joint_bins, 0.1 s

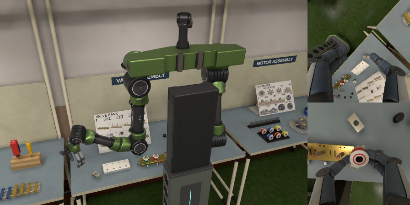R joints 7 -23 106 41 -84 65, 338 -172 924, 22 2 -97, 16 -99 2, 34, tips 0 -26 145, 12 26 146, -12 25 147. L joints 93 -4 126 34 -97 133, 121 582 1133, 0 0 -100, 82 57 0, 54, tips 0 36 145, 12 -36 146, -12 -35 147. Torso joints 843. Base. Camera -1059 483 2111, 84 -26 -48, -30 -95 0

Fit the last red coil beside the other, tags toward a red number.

107 131 126 128 128 130 40 128 128 128 128 128 128 128 128 128 128 128 128 128 128 128 110 128 128 128 128 128 128 128 128 128 128 128 128 128
